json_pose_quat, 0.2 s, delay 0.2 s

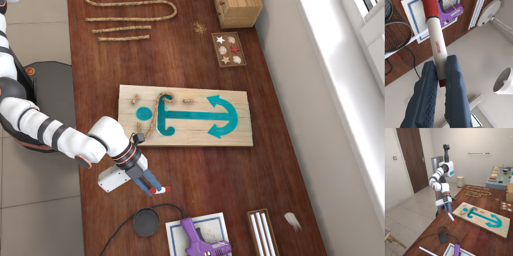R 450 -685 228, 51 -59 -63, 85 28 44, 16. Camera 386 -831 1065, 22 33 -92, 97 -19 16
{"arm": {"position": [0.450, -0.685, 0.228], "rotation": [0.428, 0.598, 0.675, -0.055], "gripper": 0.016}}

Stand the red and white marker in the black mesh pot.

{"arm": {"position": [0.423, -0.727, 0.237], "rotation": [0.398, 0.470, 0.763, -0.195], "gripper": 0.009}}
